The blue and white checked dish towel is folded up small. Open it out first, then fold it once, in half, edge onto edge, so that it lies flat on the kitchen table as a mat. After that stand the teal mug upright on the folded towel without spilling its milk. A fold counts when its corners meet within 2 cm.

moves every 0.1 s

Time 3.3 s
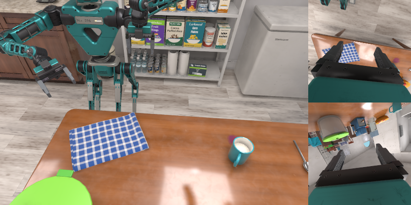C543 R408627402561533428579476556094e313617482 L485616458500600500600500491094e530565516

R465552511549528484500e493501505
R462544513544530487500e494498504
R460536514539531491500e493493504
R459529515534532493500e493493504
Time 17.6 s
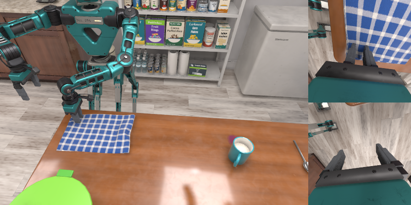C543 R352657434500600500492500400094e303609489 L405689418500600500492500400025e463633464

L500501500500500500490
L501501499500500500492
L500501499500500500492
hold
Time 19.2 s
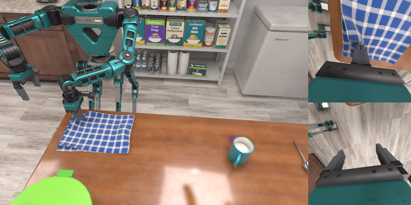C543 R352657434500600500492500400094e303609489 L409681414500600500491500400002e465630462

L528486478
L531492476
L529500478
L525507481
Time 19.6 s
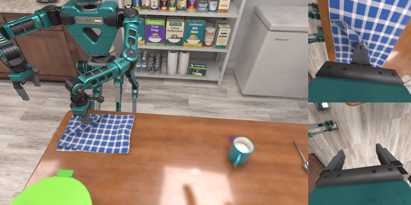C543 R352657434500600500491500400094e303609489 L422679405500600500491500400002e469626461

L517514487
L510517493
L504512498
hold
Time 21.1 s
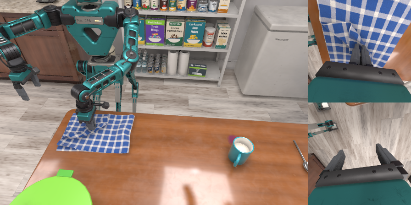C543 R352657434500600500492500400094e303609489 L426684402500600500491500400013e470628462

hold
hold
hold
hold
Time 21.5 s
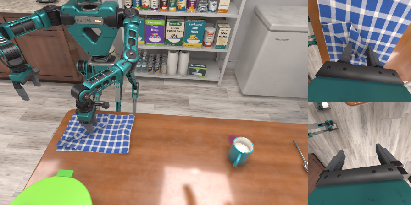C543 R352657434500600500492500400094e303609489 L426684402500600500491500400044e470628462

hold
L500498500
L500490499
L497482501
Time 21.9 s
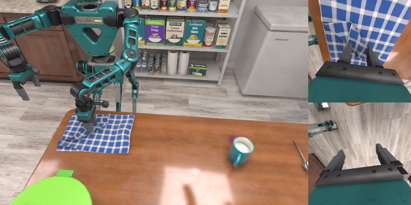C543 R352657434500600500491500400094e303609489 L426682402500600500491500400044e470627461

L489479507
L479483513
L471493518
L466501521
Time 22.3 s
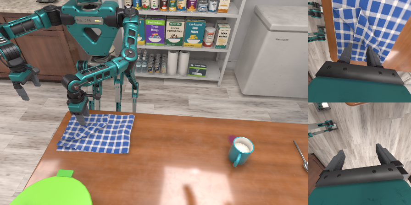C543 R352657434500600500491500400094e303609489 L416676408500600500491500400044e468626461

L465505522e484503501
L468507520
L477512514
L487519509
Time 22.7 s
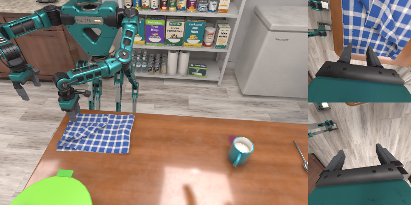C543 R352657434500600500492500400094e303609489 L404681416500600500491500400044e461628462

L495520504
L499517501
L500510500
hold
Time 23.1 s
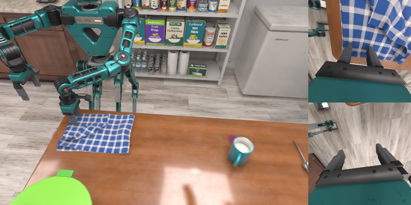C543 R352657434500600500492500400094e303609489 L403687416500600500492500400044e460631463

hold
L500500501
L501504504
L502507507
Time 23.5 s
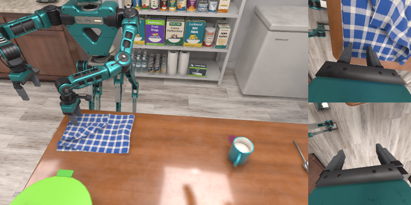C543 R352657434500600500491500400094e303609489 L403688418500600500491500400044e460632463

L501505505
L500502502
hold
hold
hold
hold
L500501500
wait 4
L500501500
hold
hold
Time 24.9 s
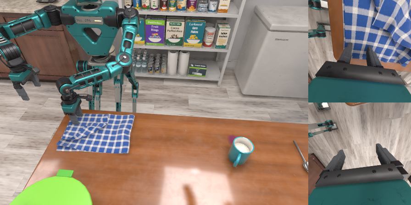C543 R352657434500600500491500400094e303609489 L403689418500600500491500400044e461633464

L500501500500500500490
L500501500500500500490
L500501500500500500490
L500501500500500500490
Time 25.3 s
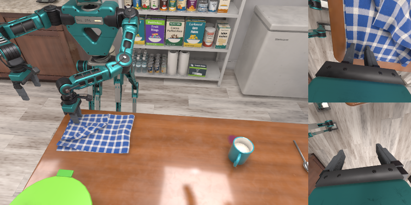C543 R352657434500600500491500400094e303609489 L403689419500600500491500400027e461633464

L500501500500500500490
L500501500500500500490
L500501500500500500490
L500501500500500500493
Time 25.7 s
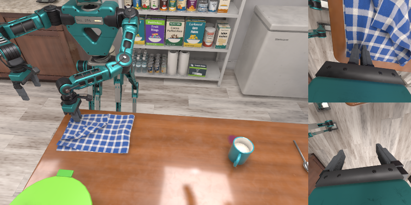C543 R352657434500600500492500400094e303609489 L403689419500600500491500400008e461633464

L500501500500500500494
hold
hold
hold
hold
hold
hold
hold
L500502500
hold
L500501500
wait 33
L503490499500498500500
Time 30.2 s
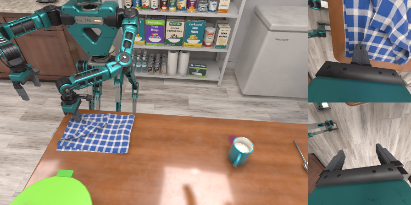C543 R352657434500600500491500400094e303609489 L403689419500600500491500400003e461633464

L506479498500496500500
L510469497500494500500
L515464496500491500500
L520461494500486500500
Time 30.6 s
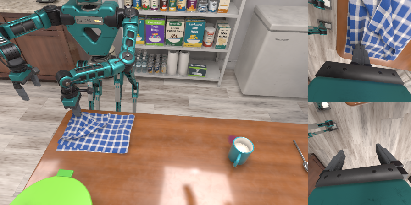C543 R352657434500600500492500400094e303609489 L408676417500600500501500400003e466629462

L524460493500483500500
L527459493500481500500
L530459493500479500500e522478496
L534461493500476500500e527470496
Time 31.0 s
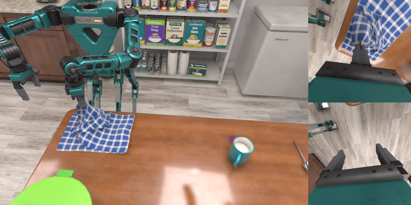C543 R352657434500600500492500400094e303609489 L419658414500600499530500404003e475621460

L537463492501473500500e530466499
L539465491501472500500e530463502
L539468492500472500500e527466503
L539471493500472500500e524473506
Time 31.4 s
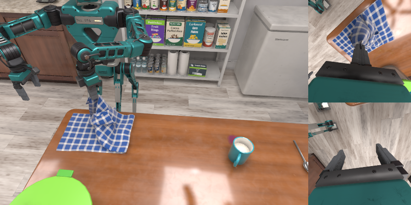C543 R352657434500600500491500400094e303609489 L436643411500600500566500425003e488606461

L539475493501472500500e521480507
L539479493500472500500e521481508
L539483494500472499500e520484510
L539486495500472500500e518489508
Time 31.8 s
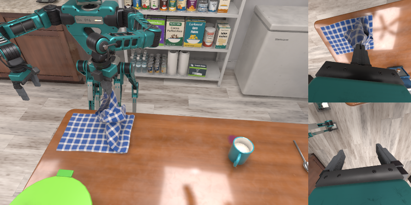C543 R352657434500600500492500400094e303609489 L454633408500600500592500460003e497598464

L538490496500473500500
L531493497500478500500
R502501500501500500493 L524496498500483500500
R510502497 L519497498500486499500
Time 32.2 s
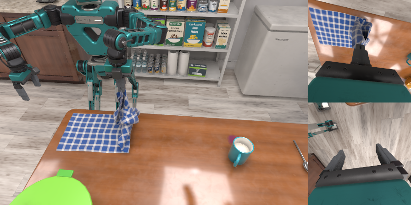C543 R352657434500600500491500400094e304609488 L468629407500600500600500494003e504596468

R521504494500500500480 L518499498500487499500
R533507490 L525500498500482500500
R542509488500500500483 L533501498500476500500
R547510487e534502478 L537503497500473500500
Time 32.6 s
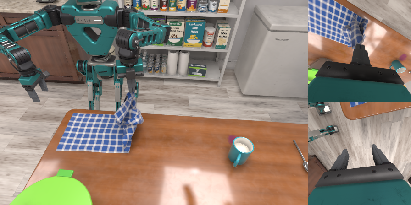C543 R366659430500600501491501400065e313611481 L479629406500600500597500522003e508597470

R547510487499500500485e537501479 L537505498500472500500e513500509
R544510487e537503482 L537507498500472500500
R542512487500500500492e537505486 L537510499500472500500
R537515487e537506488 L536514499500472500500
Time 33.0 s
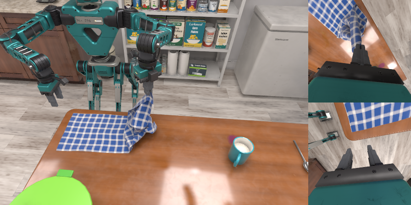C543 R386664424500600501491500400044e331612472 L496633405500600500579500562003e513598474

R533517488 L535516499500472500500
R528519489 L535518500500472499500
R522520490 L533517500500474499500
R512512493 L520511500500484500500
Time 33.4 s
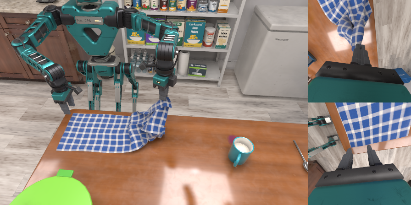C543 R399673419499600501491501400044e345616469 L511640405500600500546499589003e517601476

R504504498499500499500 L506503500
hold
hold
hold
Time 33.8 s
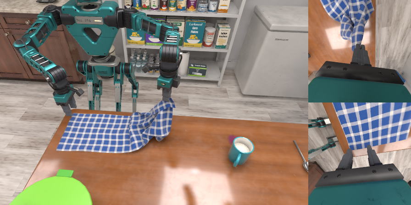C543 R400674419500600500491500400044e346616469 L513641405500600500542500591003e518601477

hold
R506506496 L509505500500492500500
R512512494 L518510500500485500500
R509510496 L515509500500489500500
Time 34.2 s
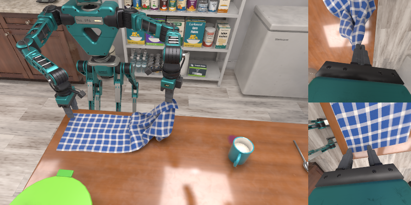C543 R402676417500600500491500400044e350618469 L517643405500600500532500595003e518602477

hold
hold
hold
hold
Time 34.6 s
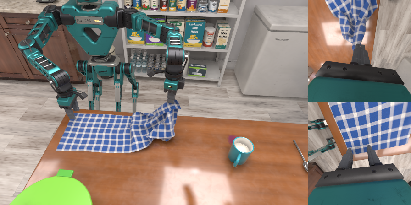C543 R403677417500600500491500400044e351618469 L518644405500600500529500596003e518602477

hold
hold
hold
hold
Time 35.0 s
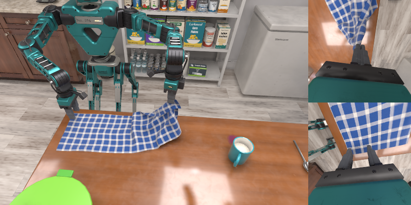C543 R403677417500600500491500400044e351618469 L518644405500600500529500596003e518602477

hold
hold
hold
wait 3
R501507499
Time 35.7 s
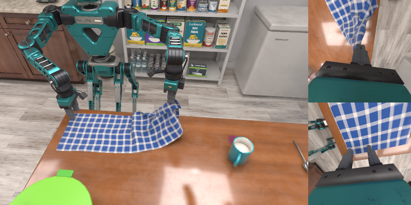C543 R403677417500600500491500400044e351618469 L518644405500600500529500596003e518602477

R502514499
R502518500
R502518499
R502517499
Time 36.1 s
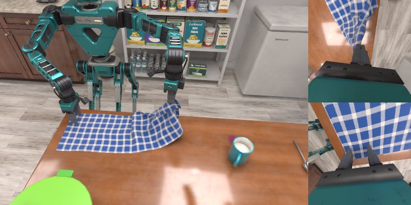C543 R404685417500600500491500400044e353621470 L518644405500600500529500596003e518602477

R501515499
R500509500
R500503500
hold
hold
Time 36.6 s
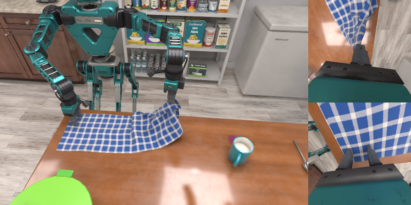C543 R404688416500600500491500400044e354624470 L518644405500600500529500596003e518602477

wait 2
R500501500
hold
R500502500
hold
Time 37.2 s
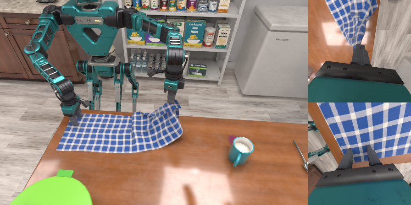C543 R404689416500600500491500400044e354624470 L518644405500600500529500596003e518602477

hold
hold
hold
R500501500
hold
hold
R500501500
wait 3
R500501500500500500490
R500501500500500500490
R500501500500500500490
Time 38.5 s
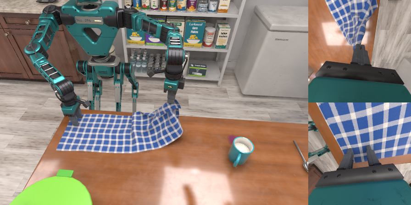C543 R404689416500600500491500400037e355624470 L518644405500600500529500596003e518602477

R500501500500500500490
R500501500500500500490
R500501500500500500490
R500501500500500500490
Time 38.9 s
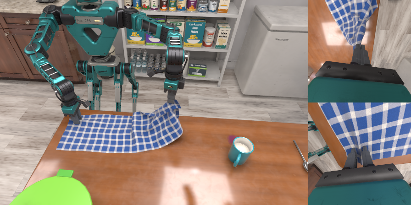C543 R404689417500600500492500400017e355624470 L518644405500600500529500596003e518602477

R500501499500500500492
R500501499499500500493
hold
R499501500500500500495
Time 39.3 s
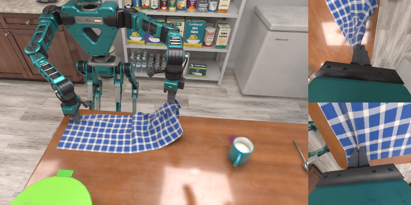C543 R404689416500600500492500400006e355624470 L518644405500600500529500596003e518602477

hold
R500500500
hold
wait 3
R500491499 L503496499499498500500
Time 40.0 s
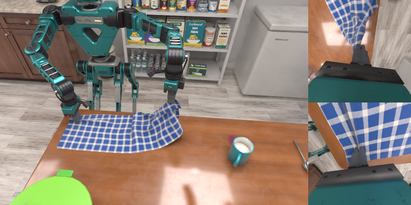C543 R404689416500600500492500400002e355624470 L518644405500600500529500596003e518602477

R500480498 L506492498497496500500
R499470498499501500500 L509487498495495499500
R499463497497501501500 L512484497494495499500
R499455495494500501500 L515480496492495499500
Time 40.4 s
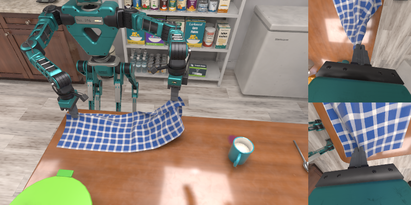C543 R404677415500600498491498400002e352618469 L522639404501600493522506597003e520601479

R499451495491500501500e487475497 L517477495489495499500
R498448494490500501500e486471499 L519475494487495499500
R498447494489500501500 L519474494487496499500
R498446494488500501500 L519474494487496498500
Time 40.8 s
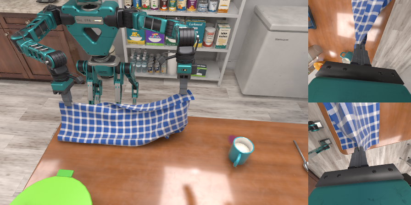C543 R403654413498598482491482402002e347607468 L530628401504597476516523596003e525598484

R498446494487500502500 L518473495486495498500
R498445496487500502500 L516471496486496499500
R498446497487500501500e493471504 L514469497486498499500e510494514
R498446498487500501500e494470505 L511466498486498498500e509493514
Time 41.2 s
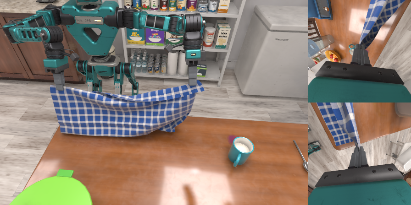C543 R402630411497593463492463407002e343595469 L537615399508590456511543590003e529596491

R498446499486500501500e494473506 L509464500486499498500
R499446500485500501500e496475506 L507462500486500498500
R499447501485500502500e497475507 L506461500486500498500
R499448503486500502500e498475508 L506461502486500497500
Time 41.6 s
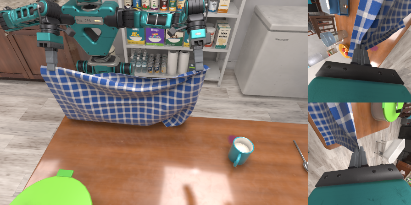C543 R401606411495582444493443418002e341583472 L540598399511578438512561579003e533594496

R499449504486500502500e498476509 L505461504487500497500
R500451507486500501500e498477510 L505462507488500498500
R500453510487500501500 L504464509488500498500
R501457514489500501500 L504465514489500498500
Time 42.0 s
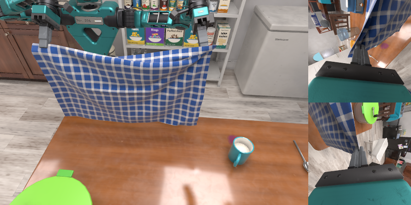C543 R401584414493569428494427431002e340573477 L543581402514564424514574566003e535593501

R502460517490500501500 L503466517491500498500
R502464520491500501500 L502470520492500499500
R502469522492500501500 L502472522493500499500
R502474523493500501500e499483510 L502477523495500499500
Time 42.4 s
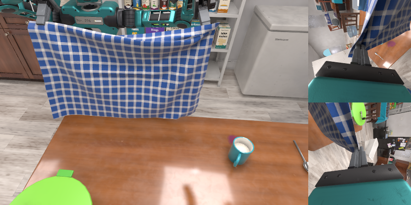C543 R402568423493558419495419442002e340566481 L544567411515554417516582556003e537593506

R502479524495501501500e499484510 L502481523496500499500
R502486525497500500500e500489508 L502488525
R503492525498500500500e499492507 L502492525499500500500
R502494522 L502495522
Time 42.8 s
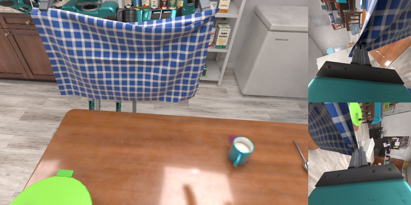C543 R403561434492553416495415447002e340560484 L544561422515550415517584552003e539594511

R502496518 L502496518
R501499511 L501498511
hold
hold
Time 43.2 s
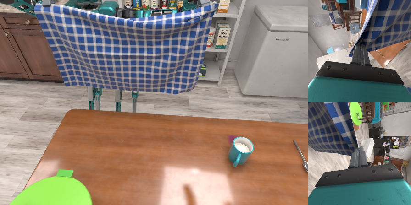C543 R404560439492553416495415447002e340559485 L545560428515550415517584552003e540595514

hold
hold
hold
hold
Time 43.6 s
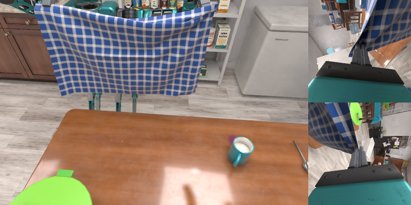C543 R404560439492553416495415447002e340559485 L545560427515550415517584552003e540595514

hold
hold
hold
hold
